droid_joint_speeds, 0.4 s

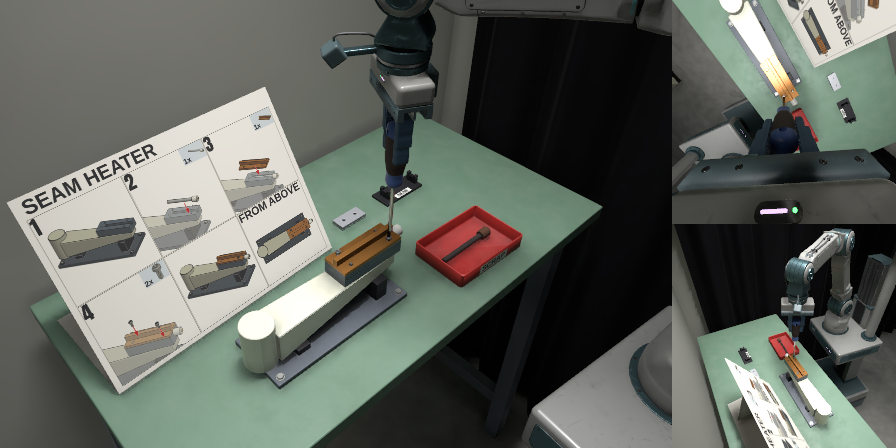R joints -16 13 21 83 -5 85 -33, 453 258 276, 1 0 -100, 94 -34 0, 31. Torso joints 430. Camera -62 712 730, 62 -43 -66, -57 -82 -1

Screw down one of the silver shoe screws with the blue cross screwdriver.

[-0.20, -0.02, -0.25, 0.01, 0.07, -0.01, 2.11, 0.81, 0.000]
